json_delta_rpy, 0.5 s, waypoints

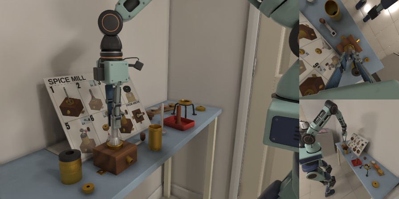R 498 196 146, 0 0 -100, -93 37 0, 19. Base. Camera 72 635 357, 54 -81 -23, -83 -56 1

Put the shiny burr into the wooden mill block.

{"arm": {"position": {"x": 1.4, "y": -0.3, "z": -8.2}, "grip": 0.28}, "base": {"forward": -0.1, "left": -0.2, "turn_left": 0.0}}
